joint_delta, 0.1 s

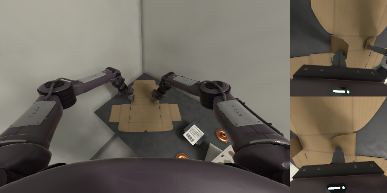R joints 74 11 -110 41 -51 22 -54, 602 -77 22, 0 34 -94, 1 -94 -34, 0. L joints 75 22 -99 52 -59 15 -57, 598 113 60, 1 -34 -94, 1 -94 34, 0. Torso joints 858. Base. Head 0 53. Camera 128 0 711, 60 0 -80, 0 -100 0

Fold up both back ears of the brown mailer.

R490489494482507506496501 L481445490440517506500505 B500500500
